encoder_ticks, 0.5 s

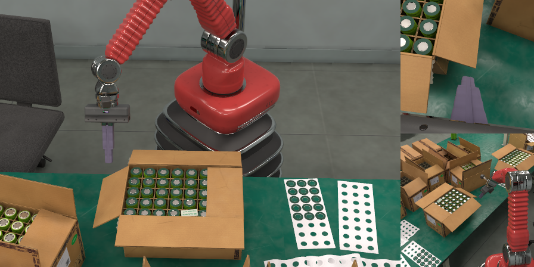R joints 88 20 109 31 36 -66, 126 -598 917, 32 -31 -90, -71 -71 0, 0. Camera 1267 -1289 2176, -54 51 -66, 69 73 0
3047,2275,3283,2403,2455,1301,0

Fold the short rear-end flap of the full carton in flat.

3011,2394,3254,2475,2361,1246,0
